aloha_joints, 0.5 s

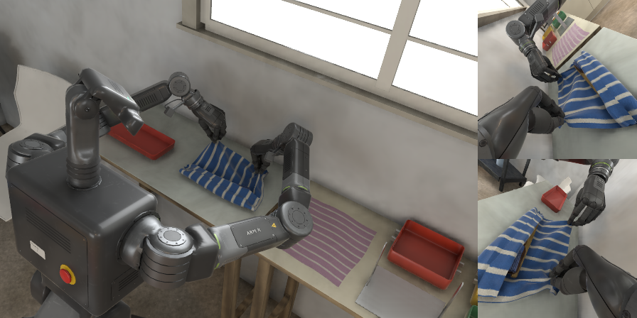R joints 83 24 -60 61 95 -76 -55, 629 -97 826, 5 4 -100, 11 99 4, 0, tips 14 40 125, 23 48 125, 3 48 126, -13 47 122, -28 49 109. L joints 78 28 -51 78 83 -74 -45, 619 85 871, 22 -4 -98, -15 99 -7, 0, tips 14 -42 125, 22 -51 126, 4 -51 126, -12 -47 122, -28 -49 109. Torso joints 178. Base. Camera -319 -608 1757, 65 41 -64, 58 -81 7
[1.362, 0.481, -0.882, 1.369, 1.446, -1.297, -0.784, 0.00, 0.014, -0.042, 0.125, 0.022, -0.051, 0.126, 0.004, -0.051, 0.126, -0.012, -0.047, 0.122, -0.028, -0.049, 0.109, 1.443, 0.425, -1.048, 1.066, 1.665, -1.325, -0.968, 0.00, 0.014, 0.040, 0.125, 0.023, 0.048, 0.125, 0.003, 0.048, 0.126, -0.013, 0.047, 0.122, -0.028, 0.049, 0.109, 0.178, 0.000, 0.000, 0.000]

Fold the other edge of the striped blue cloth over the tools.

[1.310, 0.570, -0.865, 1.598, 1.352, -1.210, -0.720, 0.00, 0.019, -0.072, 0.110, 0.019, -0.033, 0.118, 0.005, -0.042, 0.121, -0.012, -0.048, 0.122, -0.028, -0.049, 0.109, 1.393, 0.568, -1.029, 1.384, 1.566, -1.189, -0.860, 0.01, 0.018, 0.062, 0.116, 0.020, 0.037, 0.120, 0.005, 0.041, 0.123, -0.013, 0.047, 0.122, -0.028, 0.049, 0.109, 0.178, 0.000, 0.000, 0.000]
